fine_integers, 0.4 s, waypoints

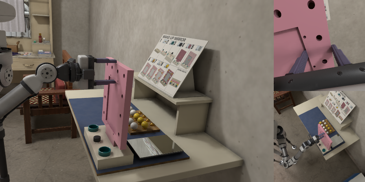R 742 -100 324, 90 44 0, -1 0 100, 64. Base. Camera 852 -920 501, -2 96 -28, 100 4 7
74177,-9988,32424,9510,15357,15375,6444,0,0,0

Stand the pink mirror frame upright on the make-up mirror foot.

73352,-10407,32195,9397,15284,15394,5450,10,4,3
